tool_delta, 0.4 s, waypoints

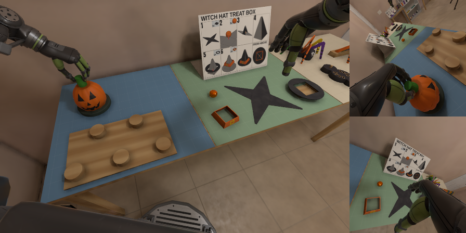R 288 221 376, 0 100 0, 15 0 99, 96, tips 15 -12 123, 21 106 124, 4 106 125, -13 107 122, -28 104 102. L -374 362 475, 0 100 0, -98 0 -19, 23, tips 16 -28 124, 22 -67 126, 4 -65 125, -13 -59 121, -27 -61 109. Base. Camera 517, 0 79 62, 100 0 0

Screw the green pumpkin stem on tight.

R500500500500500500500 L500499500501500531486t499494499i500506499m500501500r500500500l500500500 B500500500
